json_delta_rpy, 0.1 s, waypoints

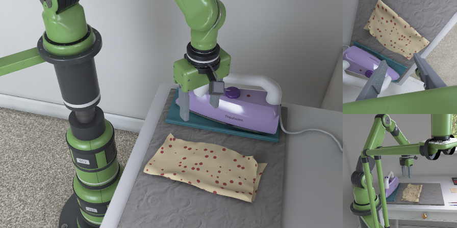R 391 155 173, 1 0 -100, 0 -100 0, 67. Camera 890 -212 769, -61 36 -70, 51 86 0

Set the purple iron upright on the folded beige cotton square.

{"arm": {"position": {"x": -7.7, "y": 15.7, "z": 12.0}, "rotation": {"roll": 0.3, "pitch": 0.4, "yaw": 9.1}}}
